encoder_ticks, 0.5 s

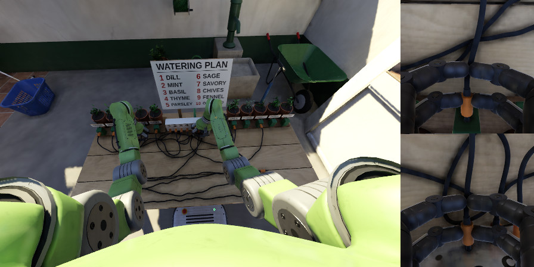R joints -12 22 5 80 151 130 61, 541 -18 43, -2 31 -95, 1 95 31, 0, tips 19 -8 132, 18 7 132, -18 11 130, -18 -12 130. L joints 17 12 31 61 130 134 23, 534 336 41, -3 0 -100, 1 100 -1, 0, tips 18 8 131, 18 -6 131, -18 -11 129, -18 12 129. Torso joints 731. Base. Camera 102 -2 763, 53 -3 -85, -6 -100 0
1907,2302,2100,2960,3769,3528,2738,0,19,-8,132,18,7,132,-18,11,130,-18,-12,130,2239,2181,2402,2746,3530,3570,2310,0,18,8,131,18,-6,131,-18,-11,129,-18,12,129,731,0,0,2048

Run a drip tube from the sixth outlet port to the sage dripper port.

1910,2315,2097,2946,3774,3520,2740,0,19,12,116,18,-22,107,-18,-15,110,-18,15,110,2236,2195,2394,2736,3535,3562,2318,0,19,-12,114,18,22,105,-18,17,107,-18,-16,108,731,0,0,2048
